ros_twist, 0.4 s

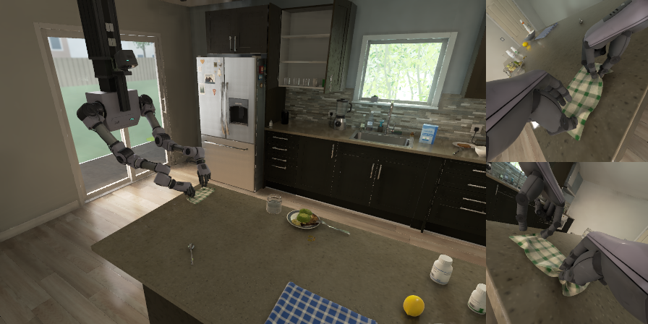R 671 -34 21, 29 33 -90, 81 41 41, 0, tips 15 39 125, 21 51 126, 5 50 125, -12 43 56, -28 40 51. L 666 80 48, -1 -5 -100, -86 51 -1, 32, tips 15 -23 124, 23 -71 125, 5 -70 125, -11 -41 66, -27 -37 60. Base. Camera 1689 -1182 852, -45 81 -37, 87 49 0

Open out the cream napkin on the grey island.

right_twist: {linear: {x: 0.005, y: 0.003, z: 0.003}, angular: {x: 0.00, y: 0.00, z: 0.00}}
right_gripper: {position: 0.000}
right_thumb: {thumb_x: -0.006, thumb_y: -0.045, thumb_z: 0.024}
right_index: {index_x: 0.003, index_y: 0.033, index_z: 0.013}
right_middle: {middle_x: 0.000, middle_y: 0.031, middle_z: 0.013}
right_ring: {ring_x: 0.000, ring_y: -0.001, ring_z: 0.009}
right_little: {little_x: -0.001, little_y: -0.001, little_z: 0.009}
left_twist: {linear: {x: 0.000, y: 0.000, z: 0.000}, angular: {x: 0.00, y: 0.00, z: 0.00}}
left_gripper: {position: 0.032}
left_thumb: {thumb_x: 0.000, thumb_y: 0.000, thumb_z: 0.000}
left_index: {index_x: 0.000, index_y: 0.000, index_z: 0.000}
left_middle: {middle_x: 0.000, middle_y: 0.000, middle_z: 0.000}
left_ring: {ring_x: 0.000, ring_y: 0.000, ring_z: 0.000}
left_little: {little_x: 0.000, little_y: 0.000, little_z: 0.000}
cmd_vel: {linear: {x: 0.000, y: 0.000}, angular: {z: 0.000}}
